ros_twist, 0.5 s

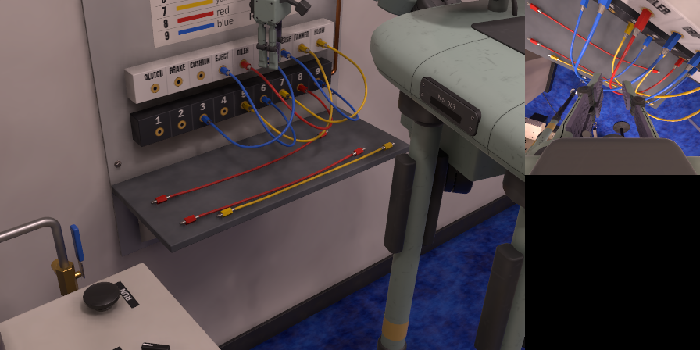R 686 148 1088, 2 0 -100, 68 -73 1, 31. Base. Camera -605 657 1637, 80 -30 -53, -35 -94 -1

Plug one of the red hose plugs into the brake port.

twist: {linear: {x: -0.132, y: 0.171, z: -0.064}, angular: {x: 0.01, y: 0.01, z: 0.66}}
gripper: {position: 0.031}
cmd_vel: {linear: {x: 0.000, y: 0.000}, angular: {z: 0.000}}
